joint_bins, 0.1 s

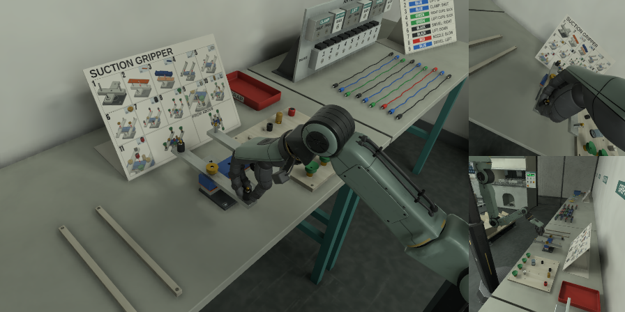R joints 55 -4 123 -6 -80 9, 338 -380 105, 3 -5 -100, 41 -91 5, 8, tips 19 42 148, 31 71 150, 8 68 149, -13 51 67. Torso joints 750. Base. Camera 611 143 669, -32 -71 -62, -93 36 6

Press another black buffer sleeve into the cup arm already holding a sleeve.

128 128 129 128 127 128 0 128 130 126 128 127 127 127 127 127 128 128 128 128 128 128 128
